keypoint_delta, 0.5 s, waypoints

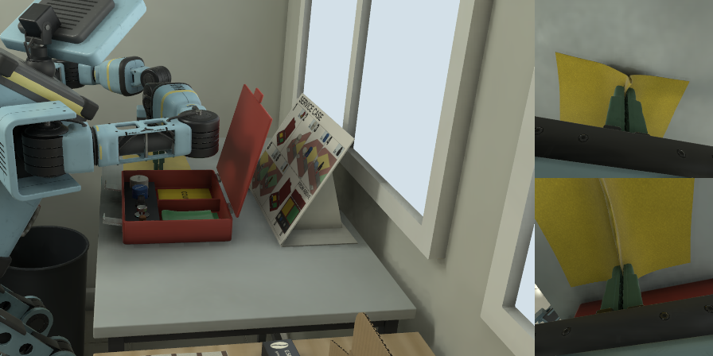R -260 652 1737, 0 100 0, 98 0 20, 2. L -301 652 1932, 0 100 0, 98 0 20, 2. Base. Camera 1533, 3 36 93, 100 -7 0

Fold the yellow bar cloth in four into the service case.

R520462504505501501496501499 L519462504497499501506499503 B501500500
